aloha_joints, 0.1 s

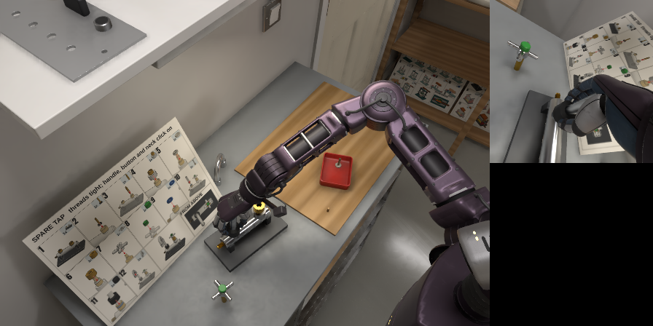R joints 110 25 -123 100 -87 28 -161, 517 25 95, 0 1 -100, 56 83 1, 26, tips 12 20 104, 21 60 105, 5 59 105, -8 35 47, -18 35 43. Torso joints 692. Base. Camera 193 365 965, 39 -47 -79, -78 -63 -1
[1.928, 0.428, -2.149, 1.737, -1.513, 0.482, -2.812, 0.33, 0.012, 0.020, 0.104, 0.021, 0.060, 0.105, 0.005, 0.059, 0.105, -0.008, 0.035, 0.047, -0.018, 0.035, 0.043, 0.692, 0.000, 0.000, 0.000]

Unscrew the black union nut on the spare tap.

[1.936, 0.423, -2.155, 1.741, -1.520, 0.488, -2.779, 0.14, 0.013, 0.033, 0.101, 0.020, 0.053, 0.104, 0.005, 0.052, 0.103, -0.008, 0.034, 0.048, -0.018, 0.035, 0.043, 0.692, 0.000, 0.000, 0.001]
